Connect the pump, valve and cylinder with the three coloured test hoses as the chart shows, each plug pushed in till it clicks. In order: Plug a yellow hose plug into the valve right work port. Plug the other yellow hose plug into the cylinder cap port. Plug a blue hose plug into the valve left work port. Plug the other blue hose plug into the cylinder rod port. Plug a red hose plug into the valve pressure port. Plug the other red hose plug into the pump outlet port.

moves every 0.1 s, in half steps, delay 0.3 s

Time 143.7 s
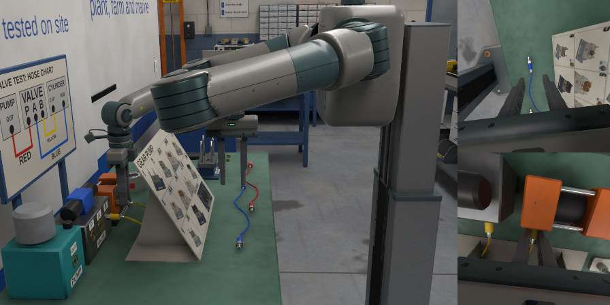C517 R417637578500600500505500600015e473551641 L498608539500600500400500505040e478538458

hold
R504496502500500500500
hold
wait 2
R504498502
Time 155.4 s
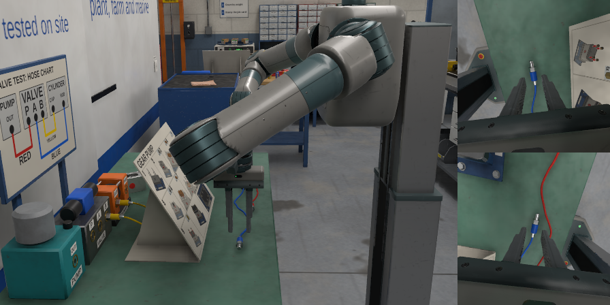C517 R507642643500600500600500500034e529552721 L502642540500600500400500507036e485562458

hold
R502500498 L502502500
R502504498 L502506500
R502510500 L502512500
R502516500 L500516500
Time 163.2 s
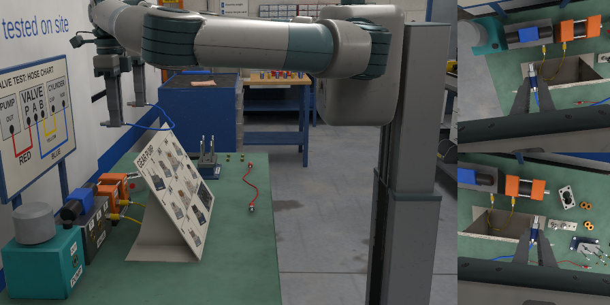C517 R429569604500600500506500600015e478514673 L425569538501600501505499600015e472512467

R494586502 L494586500
R502584500 L500584500
R504582500 L502582500
R504584500 L504582500e498544508
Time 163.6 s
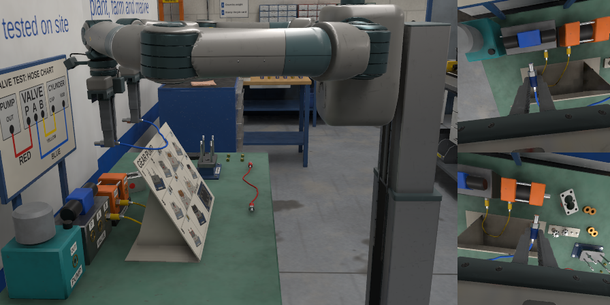C517 R425581605500600501506499600015e478521672 L421581538501600501505499600015e471519469

R502582500 L502584500
R502584500 L502584500
R502582500 L502584500
R504582500 L502582498
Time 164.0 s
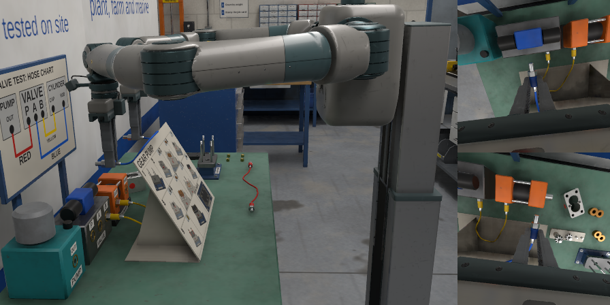C517 R424596605500600501506499600015e478528672 L421596538501600501505499600015e471526469

R504576500 L502576500
R504570500 L502570500
R504556500 L504556500
R504542500 L504542500
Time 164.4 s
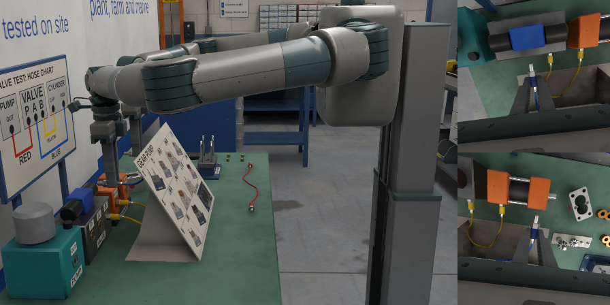C517 R424608605500600500506500600015e478536671 L420607538501600501505499600015e471533470

R502524500 L504526500
hold
R502502500
hold
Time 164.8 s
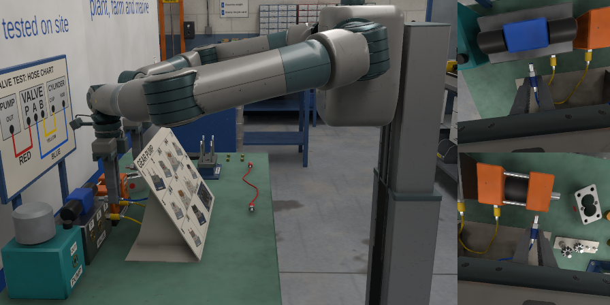C517 R424619605500600500506500600015e479541670 L420618538501600501505499600015e472539470

hold
R502502500 L502502500
R502508500 L502506500e495500510
R502516502 L502514502
R502522502500498500500 L502522502
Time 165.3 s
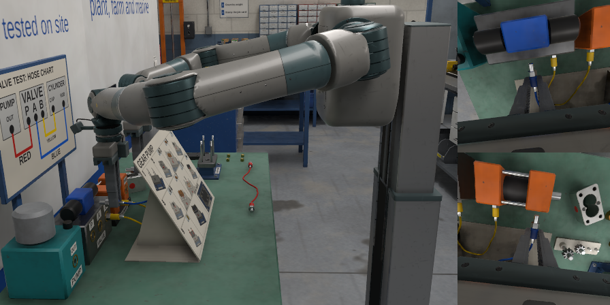C517 R424621605500600500506500600015e479542670 L421621538501600501505499600015e472540470

R502528502 L502528502
R502534500 L502534500
R502538500 L502538500
R502538500 L502540500498500502500
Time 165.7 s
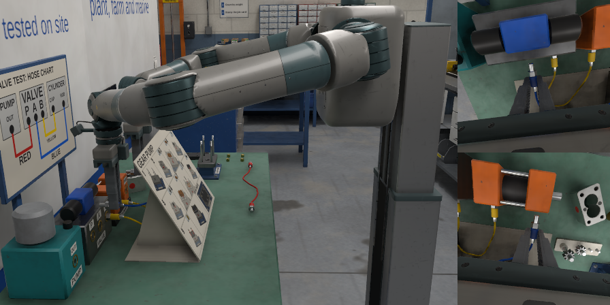C517 R424623605500600501506499600015e479544670 L421623538501600501505499600015e472540471

R502538502 L502538500
R502536502 L502538500
R504536502 L502536500
R504532500e501514488 L502532500
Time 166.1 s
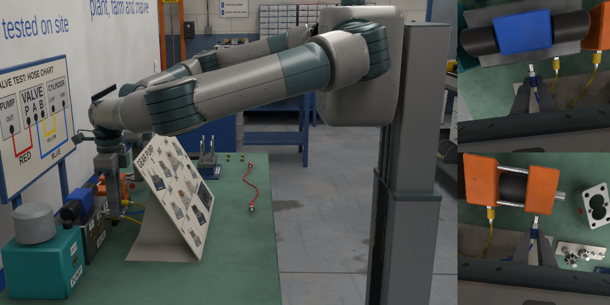C517 R424629605500600501505499600015e479547669 L420629538501600501505499600015e472543472

R502524500498500500500 L502524500
R502518500 L502518500
hold
hold
